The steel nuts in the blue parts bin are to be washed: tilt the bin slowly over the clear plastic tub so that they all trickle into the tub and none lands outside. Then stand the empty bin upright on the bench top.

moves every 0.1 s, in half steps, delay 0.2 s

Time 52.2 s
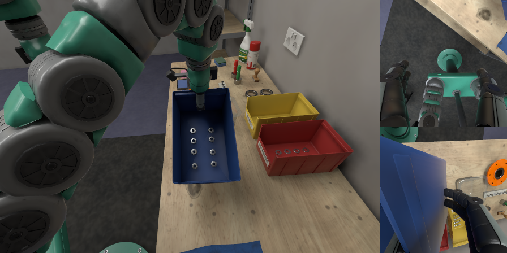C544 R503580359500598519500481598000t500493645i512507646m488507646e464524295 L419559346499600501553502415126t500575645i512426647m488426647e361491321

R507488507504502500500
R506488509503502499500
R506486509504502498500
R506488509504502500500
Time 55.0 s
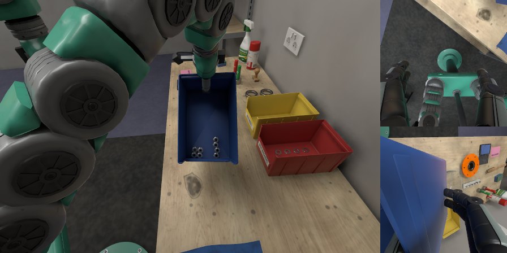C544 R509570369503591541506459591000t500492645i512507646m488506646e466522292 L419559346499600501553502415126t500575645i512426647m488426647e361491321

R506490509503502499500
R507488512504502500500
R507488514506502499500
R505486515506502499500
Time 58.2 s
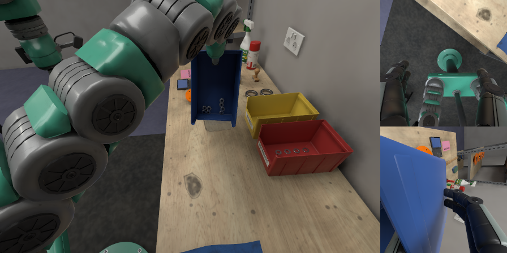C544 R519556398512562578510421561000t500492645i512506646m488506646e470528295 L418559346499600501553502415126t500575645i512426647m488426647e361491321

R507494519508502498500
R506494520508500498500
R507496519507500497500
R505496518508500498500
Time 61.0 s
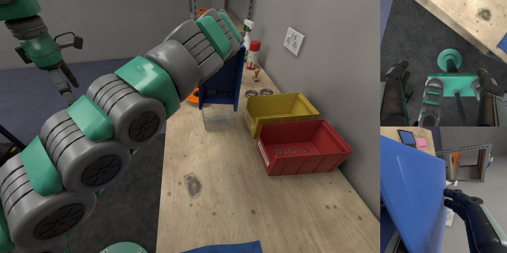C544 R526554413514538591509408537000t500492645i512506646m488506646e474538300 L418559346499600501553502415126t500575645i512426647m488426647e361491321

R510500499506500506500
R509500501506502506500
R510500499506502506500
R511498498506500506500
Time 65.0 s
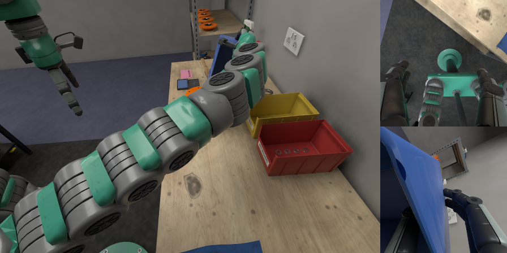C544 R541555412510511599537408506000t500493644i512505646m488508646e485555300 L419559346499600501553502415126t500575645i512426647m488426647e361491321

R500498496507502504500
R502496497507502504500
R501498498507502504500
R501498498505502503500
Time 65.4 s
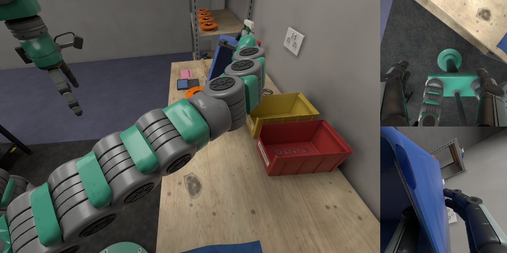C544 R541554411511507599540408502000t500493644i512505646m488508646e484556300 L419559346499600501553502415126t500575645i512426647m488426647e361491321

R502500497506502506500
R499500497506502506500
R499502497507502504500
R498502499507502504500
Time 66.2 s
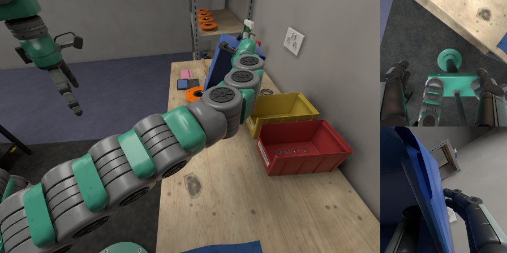C544 R542554410513499599544411493000t500493644i512505646m488508646e482559299 L418559346499600501553502415126t500575645i512426647m488426647e361491321

R501500498507502504500
R500500500507502504500
R499498497507502504500t500529480m500472484
R499500497507502504500
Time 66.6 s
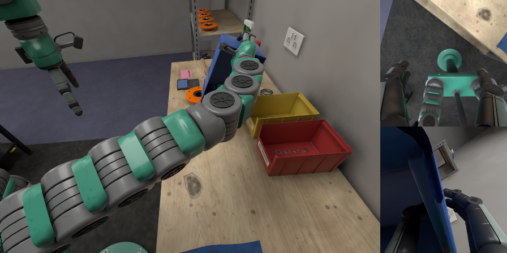C544 R542554409515495599547412489000t500493644i512505646m488508646e481560299 L418559346499600501553502415126t500575645i512426647m488426647e361491321

R502502497507502504500
R498500499507502504500
R499498497507502504500
R499498497506502506500
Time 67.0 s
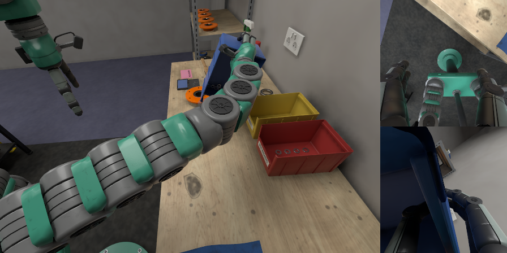C544 R542555408516491598549414484000t500493644i512505646m488508647e480562299 L418559346499600501553502415126t500575645i512426647m488426647e361491321

hold
R500500500505500503500
R500500500
R500500500503500502500
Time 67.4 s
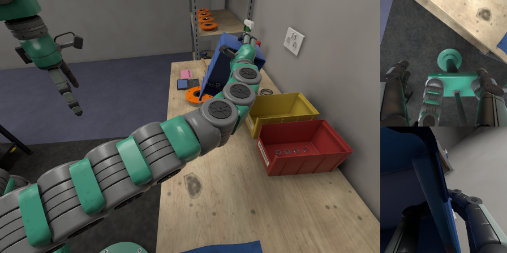C544 R542555408517488598550416481000t500493644i512505646m488508647e479564299 L418559346499600501553502415126t500575645i512426647m488426647e361491321

R502496497
hold
hold
Ri500481490m500471483
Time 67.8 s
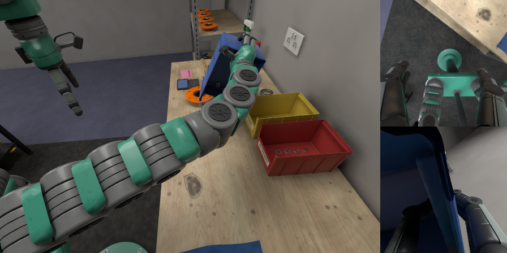C544 R542554408517487598551416480000t500493644i512505646m488508647e479564300 L419559346499600501553502415126t500575645i512426647m488426647e361491321

hold
hold
hold
R498500499502502501500
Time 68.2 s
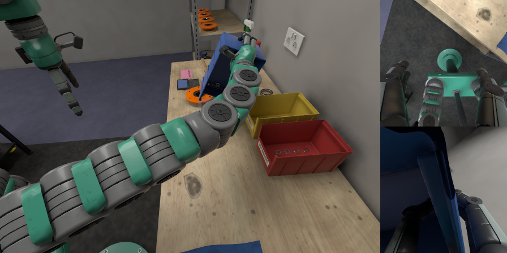C544 R542554408517487598551416480000t500493644i512505646m488509647e479564300 L418559346499600501553502415126t500575645i512426647m488426647e361491321

R498500499503502502500
R497498498503500502500
R497498498504500500500
R498498496504502500500
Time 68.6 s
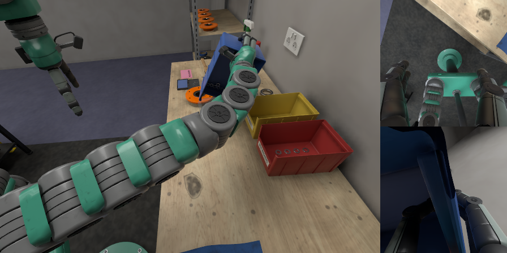C544 R542555408518486597551417479000t500493644i512505646m488509647e478565300 L419559346499600501553502415126t500575645i512426647m488426647e361491321

R499500497506502502500
R499498497506502502500
R498500496507500500500
R498498496507500500500t500528481m500470482
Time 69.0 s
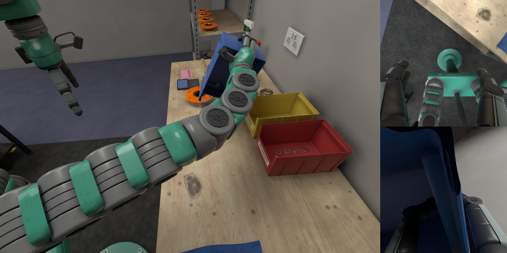C544 R542554407519482597550417475000t500493644i512505646m488509647e477567300 L418559346499600501553502415126t500575645i512426647m488426647e361491321

R502500494507502500500
R499498494506502502500e495504497
R499496494506502502500e497498493
R499494494507502500500e500498493
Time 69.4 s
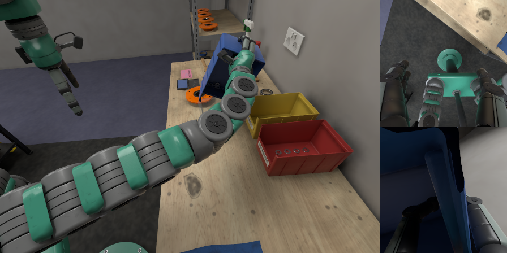C544 R542555406519478596550418471000t500493644i512505646m488509647e476570300 L419559346499600501553502415126t500575645i512426647m488426647e361491321

R499498494507502500500e500502496
R502500494506502502500e502502494
R500500496506502502500e503502495
R500500496507500500500e502504497
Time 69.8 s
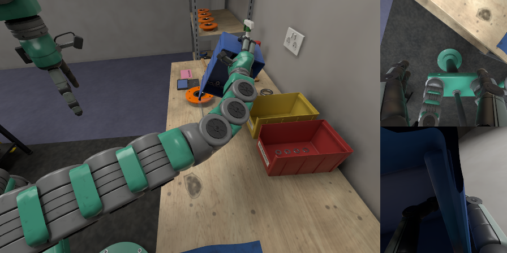C544 R542554404521474594549420467000t500493644i512505646m488508647e476570299 L418559346499600501553502415126t500575645i512426647m488426647e361491321

R500500496507500500500e502504497
R502498494506502502500e502504497
R499498494506502502500e500502496
R499498494507502500500e500502496
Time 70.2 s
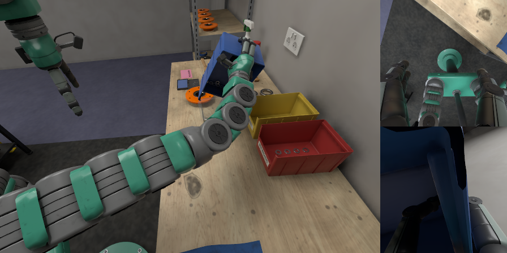C544 R542554403521470593549421463000t500493644i512505646m488508647e476571298 L418559346499600501553502415126t500575645i512426647m488426647e361491321

R496498495507500500500e500502496
R496498495506500502500e500502496
R496498495506502502500t500528482m500470481e500502496
R499496494507502500500e500502496
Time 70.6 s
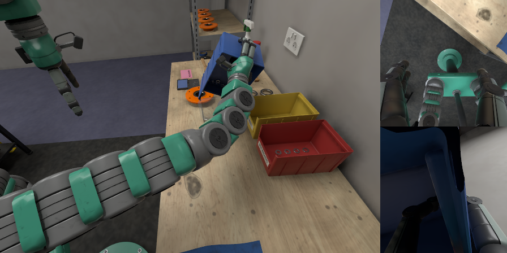C544 R541554402522466591548422459000t500493644i512505646m488508647e476571297 L418559346499600501553502415126t500575645i512426647m488426647e361491321

R499496494507500500500e504502498
R500496496507500500500e505500496
Re504498498
R498498499504500500500
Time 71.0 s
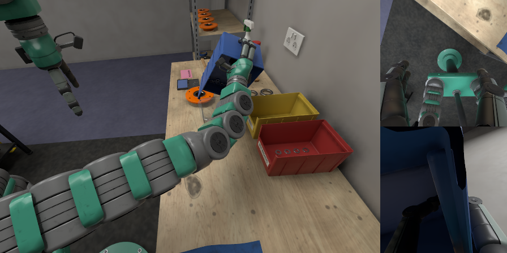C544 R541554401523461589547424455000t500493644i512505646m488508647e477571297 L418559346499600501553502415126t500575645i512426647m488426647e361491321

Re503496495
R498500499
hold
R499498502
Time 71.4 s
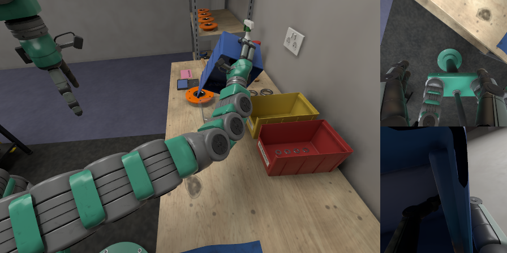C544 R541554401523460589547425454000t500493644i512505646m488508647e478571296 L418559346499600501553502415126t500575645i512426647m488426647e361491321

hold
hold
hold
hold
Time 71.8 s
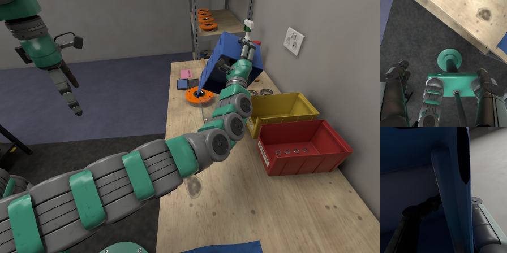C544 R541554401523460589547425454000t500493644i512505646m488508646e478571296 L418559346499600501553502415126t500575645i512426647m488426647e361491321

hold
Rm500469480
hold
hold
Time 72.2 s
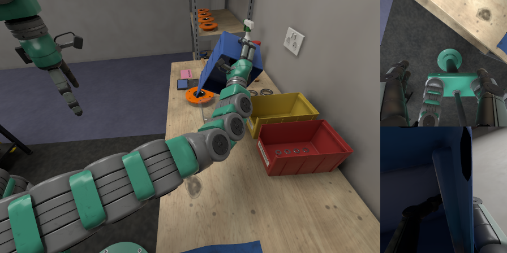C544 R541554401523460589547425454000t500493644i512505646m488508646e478571296 L418559346499600501553502415126t500575645i512426647m488426647e361491321

hold
R500498500502502501500
R499498497
R499498497503500499500e505498496
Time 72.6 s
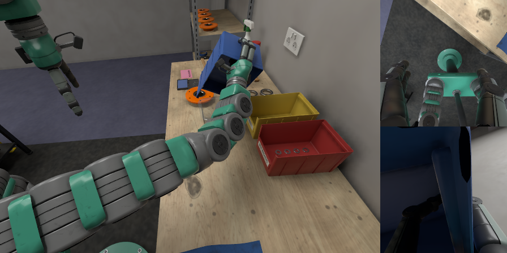C544 R541554401523460589547425454000t500493644i512505646m488508646e477571296 L418559346499600501553502415126t500575645i512426647m488426647e361491321

R499500497e509496494
R499500497504500500500e509496494
R499500494504500500500
R499502494504500500500
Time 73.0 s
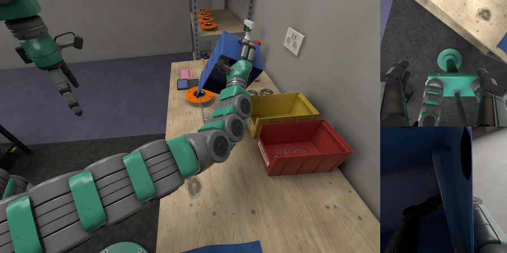C544 R541553400523458588546426452000t500493644i512505646m488508646e478570295 L418559346499600501553502415126t500575645i512426647m488426647e361491321

R499500494
R497500493506500499500t500527483i500480489
R497500493506500499500
R496500495506500499500
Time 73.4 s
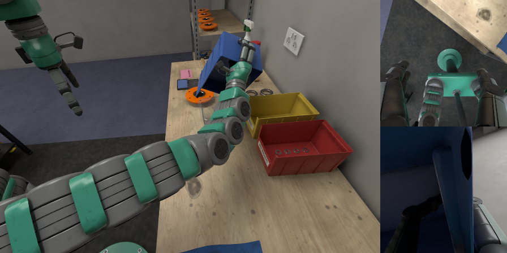C544 R540554398523455586546427450000t500493644i512505646m488508646e479571294 L419559346499600501553502415126t500575645i512426647m488426647e361491321

R496498495506500499500e507500497
R497498493506500499500e509498494
R500498493506500499500e508500495
R500500493506500499500
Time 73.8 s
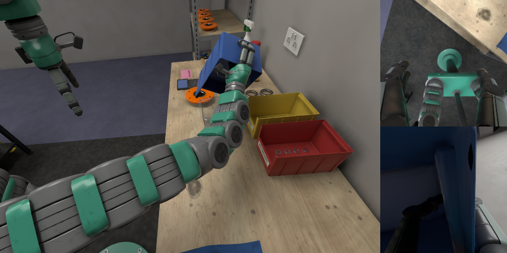C544 R540554397523453585545427448000t500493644i512505646m488508646e479572294 L418559346499600501553502415126t500575645i512426647m488426647e361491321

R500504493504500500500
R498502492506500499500
R498500492507500500500
R497500493507500500500
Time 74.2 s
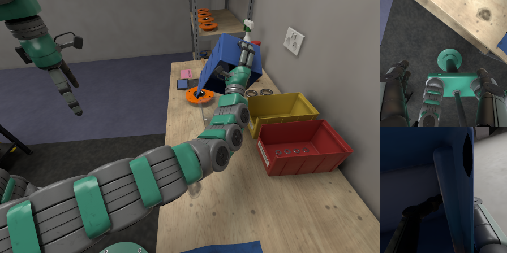C544 R539554395522449583544429445000t500493644i512505646m488508646e480573293 L419559346499600501553502415126t500575645i512426647m488426647e361491321

R496498495e505500496
R496500495506500499500e508496495
R497500493506500499500
R500502493506500499500
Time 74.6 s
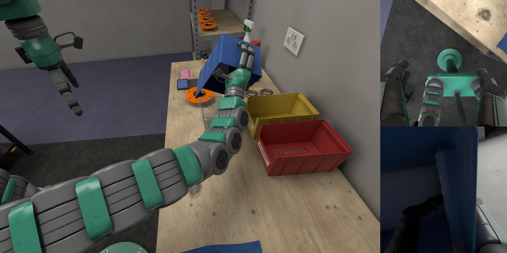C544 R539554394522447582543431443000t500493644i512505646m488508646e481573292 L419559346499600501553502415126t500575645i512426647m488426647e361491321

R500500493506500499500
R497500493506500499500
R495498492506500499500
R497498491506500499500
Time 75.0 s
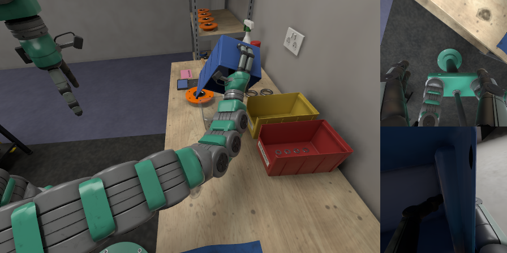C544 R538555392522444580542432440000t500493644i512505646m488508646e481575292 L419559346499600501553502415126t500575645i512426647m488426647e361491321

R498500492507500500500
R499502494507500500500
R498502496506500499500t500526484m500469479
R496498495506500499500
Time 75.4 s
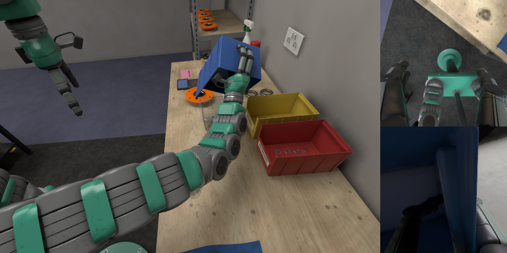C544 R538555391521441578542434438000t500493644i512505646m488508646e481577292 L418559346499600501553502415126t500575645i512426647m488426647e361491321

R495498492506500499500e508498495
R495500492506500499500e510496495
R497500491506500499500e509498497
R497502493506500499500
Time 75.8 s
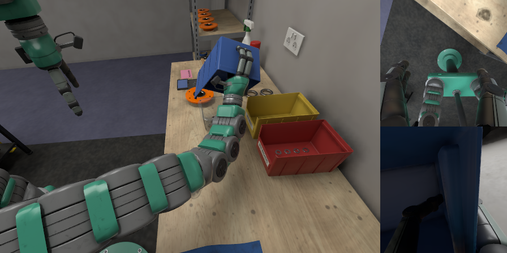C544 R537555389521438576541435436000t500493644i512505646m488508646e482577292 L418559346499600501553502415126t500575645i512426647m488426647e361491321

R498502492507500500500
R497502493
R497500493506500499500
R498498492506500499500
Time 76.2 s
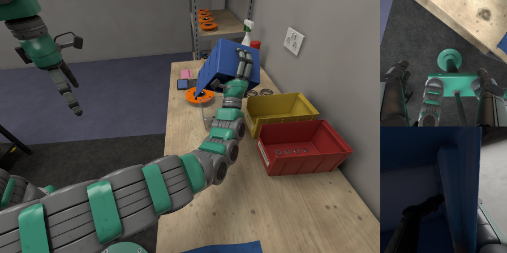C544 R536556387521436574541437434000t500493644i512506646m488507646e482578291 L419559346499600501553502415126t500575645i512426647m488426647e361491321

R497500493506500499500
R499500494506500499500
R499500497
R500500496
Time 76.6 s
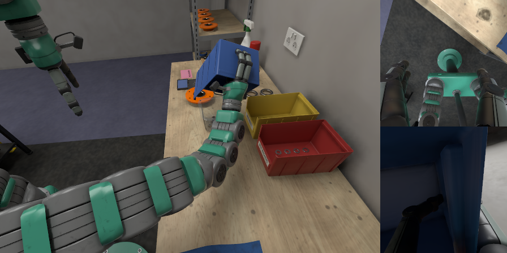C544 R536556386520433572540439432000t500493644i512505646m488507646e483580292 L418559346499600501553502415126t500575645i512426647m488426647e361491321

hold
hold
R500500500503500499500
hold
